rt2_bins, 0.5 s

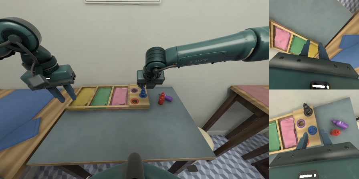R 502 -65 123, 53 0 -85, 0 -100 0, 44. L 369 254 163, 10 0 -99, -30 95 -3, 29. Base. Head 0 37. Camera 116 0 395, 80 0 -60, 0 -100 0

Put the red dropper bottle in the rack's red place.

0 125 108 133 128 128 128 144 128 128 128 128 128 128 188 128 128 128 128 128
